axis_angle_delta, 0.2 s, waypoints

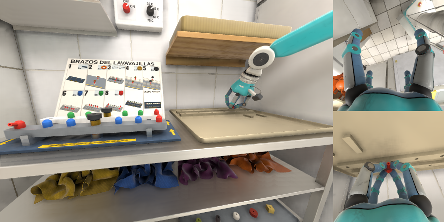R 411 -604 54, 46 -20 -86, 87 27 40, 11, tips 0 -12 123, 12 0 123, 0 12 123, -12 0 123. L 295 341 126, -1 0 -100, 0 -100 0, 126, tips 0 73 123, 73 0 123, 0 -73 123, -73 0 123. Base. Head -34 12. Camera 154 -52 134, 81 -55 -20, -56 -83 0

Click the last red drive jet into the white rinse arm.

right position: 1.9 9.9 1.7; rotation: 0.88 0.01 -0.48 0.4; gripper: 0.0; thumb: 0.0 1.2 -0.7; index: -2.1 0.0 -1.3; middle: 0.0 -1.9 -1.1; ring: 1.8 0.0 -1.1
left position: 0.1 0.0 0.1; rotation: -0.12 -0.99 0.02 0.3
base: 0.1 0.0 0.0
head: 0.8 0.3
